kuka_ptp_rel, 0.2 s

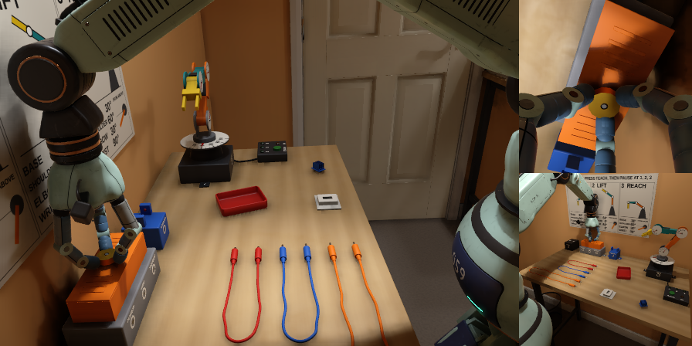R joints -5 44 67 -1 61 15, 608 56 104, 0 0 -100, 99 -17 0, 21, tips 0 -19 146, 15 10 145, -16 9 146. Torso joints 265. Base. Camera 371 509 433, 3 -90 -43, -100 0 -6

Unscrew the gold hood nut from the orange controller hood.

PTP_REL {A1 -0.05, A2 0.03, A3 -0.12, A4 -0.05, A5 0.15, A6 -20.37}
GRIP(6.7)
SET_thumb({thumb_x 0.0, thumb_y 1.5, thumb_z -0.9})
SET_index({index_x -1.1, index_y -1.9, index_z -1.2})
SET_middle({middle_x 1.8, middle_y -0.4, middle_z -1.4})
